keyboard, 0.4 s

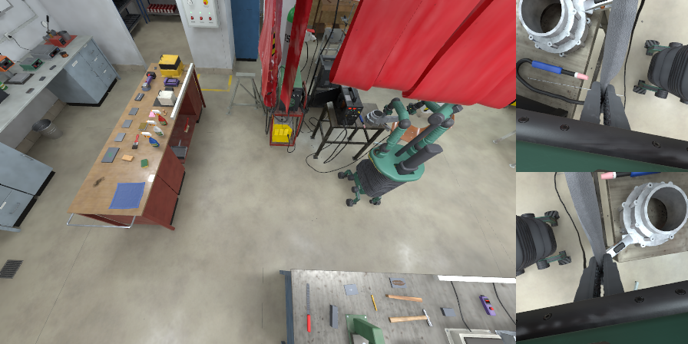R 1699 1443 1552, -20 96 18, -5 -19 98, 7. L 1481 1443 1542, 19 96 20, 4 19 -98, 7. Base. Camera 1745, 2 88 48, 100 -2 0

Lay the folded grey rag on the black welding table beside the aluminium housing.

R> d3 f1 w2 x2 L> d3 w2 x2 B 28 -29 1.5
